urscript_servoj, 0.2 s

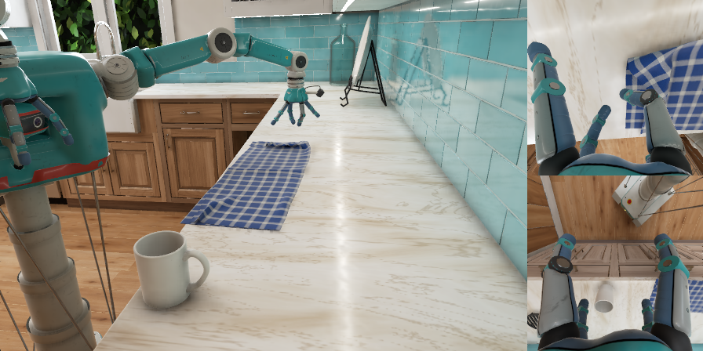R joints 106 28 -70 84 107 -97 -10, 419 1 233, 0 0 -100, 0 100 0, 126, tips 0 -73 123, 72 0 123, 0 72 123, -72 0 123. L joints 45 107 -121 37 -14 71 -89, 80 871 74, -1 2 -100, 99 -14 -1, 22, tips 0 18 124, 95 0 110, 0 -18 123, -96 0 109. Torso joints 477. Camera 1141 -23 401, -77 53 -36, 58 81 -3
servoj([1.8537, 0.4823, -1.2138, 1.4594, 1.8680, -1.6969, -0.1746]) # right
rq_move(0) # right
set_thumb([0.000, -0.073, 0.123]) # right
set_index([0.072, 0.000, 0.123]) # right
set_middle([0.000, 0.072, 0.123]) # right
set_ring([-0.072, 0.000, 0.123]) # right
servoj([0.7916, 1.8744, -2.1125, 0.6409, -0.2446, 1.2322, -1.5560]) # left
rq_move(210) # left
set_thumb([0.000, 0.018, 0.124]) # left
set_index([0.095, 0.000, 0.110]) # left
set_middle([0.000, -0.018, 0.123]) # left
set_ring([-0.096, 0.000, 0.109]) # left
set_torso([0.477])

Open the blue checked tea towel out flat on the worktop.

servoj([0.8455, 1.9813, -2.0749, 0.8357, -0.3658, 1.1468, -1.3834]) # left
set_index([0.097, 0.000, 0.108]) # left
